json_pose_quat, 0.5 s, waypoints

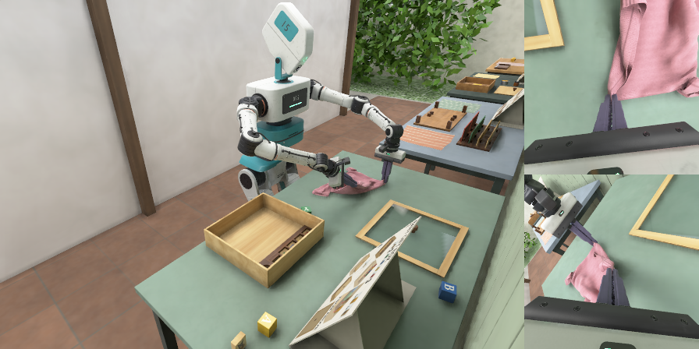R 536 -61 76, 27 73 -63, 43 -68 -60, 2. L 600 153 27, 0 0 -100, -100 -2 0, 3. Base. Camera 1051 -1226 801, -60 64 -48, 74 67 -3
{"right": {"position": [0.536, -0.061, 0.076], "rotation": [0.373, -0.890, -0.149, -0.216], "gripper": 0.002}, "left": {"position": [0.600, 0.153, 0.027], "rotation": [0.001, 0.714, -0.700, -0.002], "gripper": 0.003}, "base": [0.000, 0.000, 0.000]}

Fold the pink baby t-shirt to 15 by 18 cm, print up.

{"right": {"position": [0.542, -0.072, 0.045], "rotation": [0.407, -0.907, -0.004, -0.110], "gripper": 0.000}, "left": {"position": [0.600, 0.152, 0.027], "gripper": 0.001}}
